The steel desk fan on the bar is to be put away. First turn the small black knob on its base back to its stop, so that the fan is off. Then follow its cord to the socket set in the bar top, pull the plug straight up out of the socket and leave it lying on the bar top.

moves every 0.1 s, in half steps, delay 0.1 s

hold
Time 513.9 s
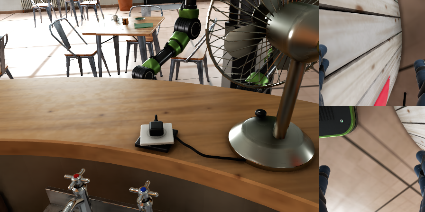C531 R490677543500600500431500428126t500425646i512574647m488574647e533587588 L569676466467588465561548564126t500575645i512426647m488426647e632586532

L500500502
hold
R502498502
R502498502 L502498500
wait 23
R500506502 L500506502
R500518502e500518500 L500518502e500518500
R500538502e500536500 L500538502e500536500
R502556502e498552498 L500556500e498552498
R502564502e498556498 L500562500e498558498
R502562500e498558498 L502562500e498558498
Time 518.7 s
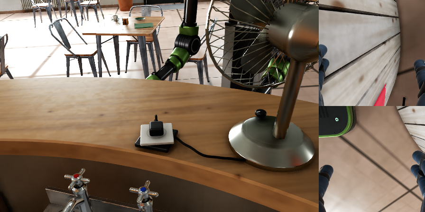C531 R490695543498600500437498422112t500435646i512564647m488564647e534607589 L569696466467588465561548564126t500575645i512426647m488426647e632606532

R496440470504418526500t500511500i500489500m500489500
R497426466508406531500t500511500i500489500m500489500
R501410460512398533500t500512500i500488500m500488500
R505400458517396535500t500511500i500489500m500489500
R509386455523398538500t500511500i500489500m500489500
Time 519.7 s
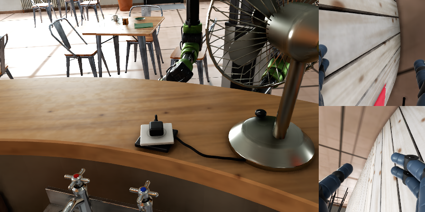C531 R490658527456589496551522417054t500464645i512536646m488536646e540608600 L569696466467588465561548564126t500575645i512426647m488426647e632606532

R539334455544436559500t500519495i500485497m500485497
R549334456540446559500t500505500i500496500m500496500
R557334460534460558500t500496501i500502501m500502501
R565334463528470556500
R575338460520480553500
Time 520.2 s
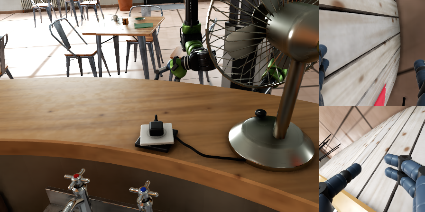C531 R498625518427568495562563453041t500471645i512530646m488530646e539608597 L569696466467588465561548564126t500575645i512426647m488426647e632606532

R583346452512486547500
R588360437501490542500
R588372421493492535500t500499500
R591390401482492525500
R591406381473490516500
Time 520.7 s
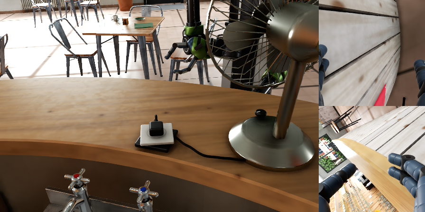C531 R514597507411544490545580461048t500467645i512532647m488532647e544607582 L569696466467588465561548564126t500575645i512426647m488426647e632606532

R590424365466486504500
R587440353462480495500
R587456347459476483500
R587470345456472475500
R589482347455470465500
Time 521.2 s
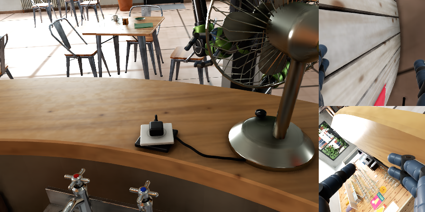C531 R531583479413540471549570448048t500466645i512532647m488532647e556599559 L569697466467588465561548564126t500575645i512426647m488426647e632606532

R589490349455468459500
R589498349454468453500
R589502345452468449500
R591504347452470443500
R593504349451472437500
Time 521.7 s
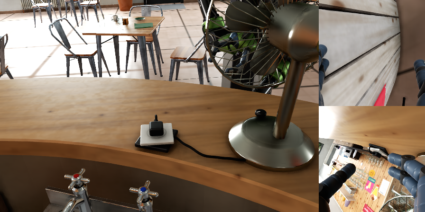C531 R549582448433548442574537444048t500466645i512532647m488532647e564588543 L569697466467588465561548564126t500575645i512426647m488426647e632606532

R590504363455476435500
R583504380459482435500
R569502405466488440500
R553500428472492450500
R533500455481494465500
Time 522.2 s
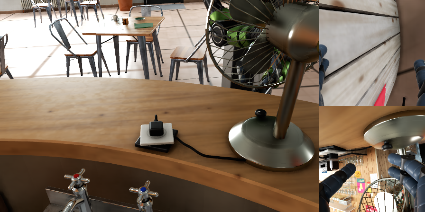C531 R566583423462549422586489451048t500466645i512532647m488532647e568578532 L569697466467588465561548564126t500575645i512426647m488426647e632606532

hold
R506500494
hold
hold
hold
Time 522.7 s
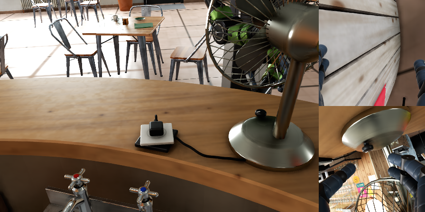C531 R569583418469548418585476454048t500466645i512532647m488532647e568577531 L569697466467588465561548564126t500575645i512426647m488426647e632606532

hold
hold
R498498506
hold
hold
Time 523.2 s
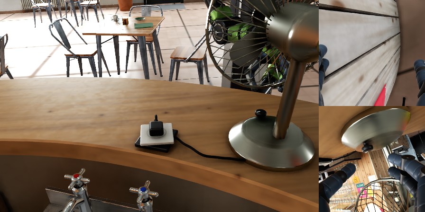C531 R569583418469548418585476454048t500466645i512532647m488532647e568577531 L569697466467588465561548564126t500575645i512426647m488426647e632606532

hold
R500498504
hold
hold
hold
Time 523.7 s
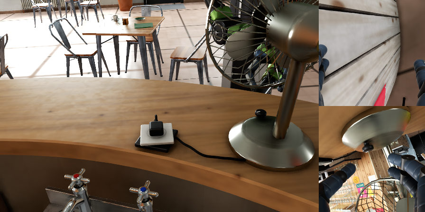C531 R569583418469549418585476454048t500466645i512532647m488532647e568577531 L569697466467588465561548564126t500575645i512426647m488426647e632606532

hold
hold
hold
hold
hold
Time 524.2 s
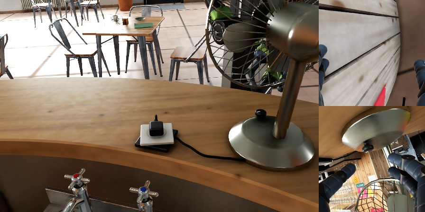C531 R569583418469549418585476454048t500466645i512532647m488532647e568577531 L569697466467588465561548564126t500575645i512426647m488426647e632606532

hold
hold
hold
hold
hold
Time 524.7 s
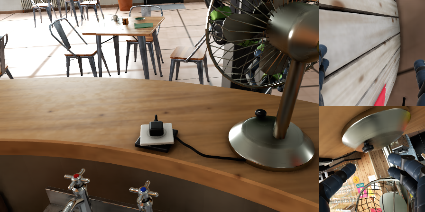C531 R569583418469549418585476454048t500466645i512532647m488532647e568577531 L569697466467588465561548564126t500575645i512426647m488426647e632606532

hold
R491508489498504500500
R482518473498506500500
R475528454498510500500
R470534444498510500500
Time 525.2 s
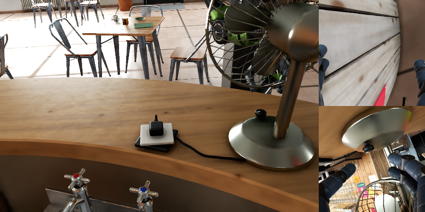C531 R568585416468548418584476452048t500466645i512532647m488532647e567575529 L569696466467588465561548564126t500575645i512426647m488426647e632606532

R470536444498510500500
R470534450
R475526460
R482520467
R489510481500500500500
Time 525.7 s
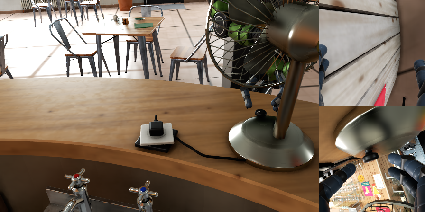C531 R562591406463547420582476448048t500466645i512532647m488532647e567567522 L569697466467588465561548564126t500575645i512426647m488426647e632606532

hold
R498500498
hold
hold
hold
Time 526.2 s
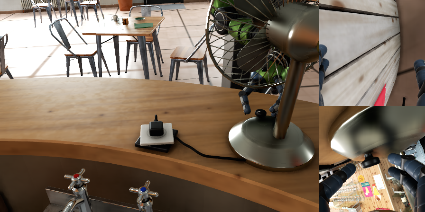C531 R561593403463547420582476448048t500466645i512532647m488532647e567564520 L569697466467588465561548564126t500575645i512426647m488426647e632606532

hold
hold
Rt500506500i500492500
Rt500517501i500486500
Rt500520499i500481496
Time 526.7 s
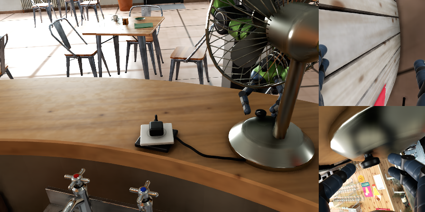C531 R561593403463547420582476448044t500469645i512529647m488532647e566564520 L569697466467588465561548564126t500575645i512426647m488426647e632606532

Rt500521497i500481495
Rt500522494i500481494
Rt500523492i500481493
Rt500524491i500480492
Rt500522491i500479491
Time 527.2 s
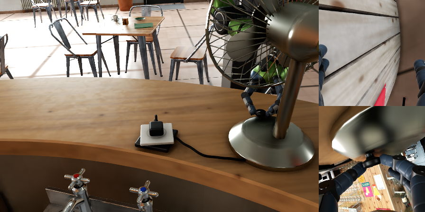C531 R560593403463547420582476448025t500484646i512519646m488532647e566564520 L569696466467588465561548564126t500575645i512426647m488426647e632606532

R504498502
Ri500478491
hold
hold
hold
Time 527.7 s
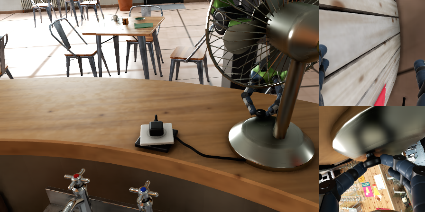C531 R560593403463547420582476448024t500484646i512520646m488532647e566564520 L569697466467588465561548564126t500575645i512426647m488426647e632606532

R502498502500488500500
R502498502500476500500
R500498504500462500500
R500498504498452500500
R500498504498448500500
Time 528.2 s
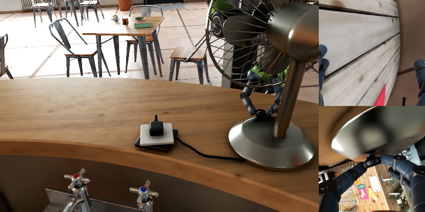C531 R560593403470548417586476455024t500484646i512520646m488532647e564569523 L569697466467588465561548564126t500575645i512426647m488426647e632606532

R500498504498446500500
R500496504498446500500
R500496504498446502500
R500498502498444502500
R500498502498444500500
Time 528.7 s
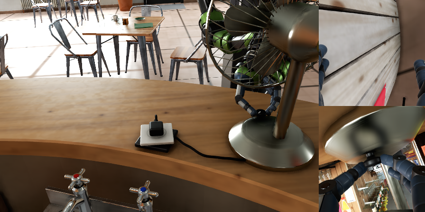C531 R560593403500547412596475487024t500485646i512520646m488532647e556581531 L569697466467588465561548564126t500575645i512426647m488426647e632606532

R500498502498444500500
R500498504498446500500
R500498504498446500500
R502498504500446500500
R500498502500446500500
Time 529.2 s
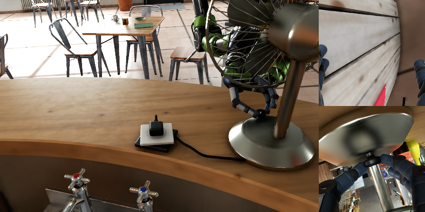C531 R560593403534547419594476525024t500485646i512520646m488532647e546586535 L569697466467588465561548564126t500575645i512426647m488426647e632606532

R500498502500446500500
R500498502498446500500
R500498502498444500500
R500498502500444500500
R500498502500446500500
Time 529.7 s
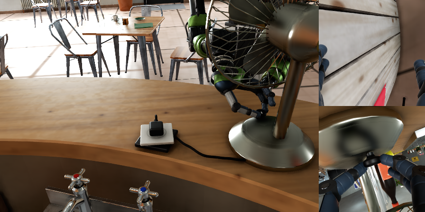C531 R560593402558547433581476553024t500485646i512520646m488532647e540584533 L569697466467588465561548564126t500575645i512426647m488426647e632606532

R500498502500446500500
R502500502500446500500
R502500502500446498500
R500500502500446498500
R502498504500452498500
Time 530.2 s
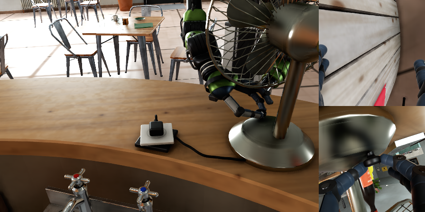C531 R560592402579547461555475580023t500485646i512520646m488532647e532573522 L569697466467588465561548564126t500575645i512426647m488426647e632606532

R500498506498462500500
R501498508498476500500
hold
hold
hold
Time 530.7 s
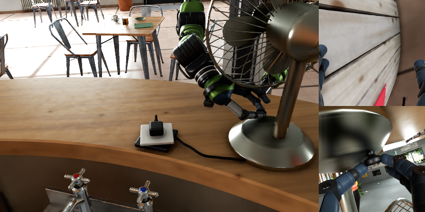C531 R560592401585547476538476589023t500486646i512521647m488532647e530566517 L569697466467588465561548564126t500575645i512426647m488426647e632606532

hold
hold
hold
hold
hold
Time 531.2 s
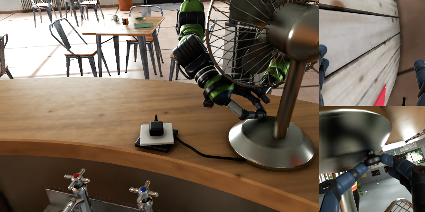C531 R560592401585547476538476589023t500486646i512521647m488532647e529566517 L569697466467588466561548564126t500575645i512426647m488426647e632606532

hold
hold
Rt500513495i500485494
R501498510t500503499i500496499
R489490513t500499500i500501500m500501500
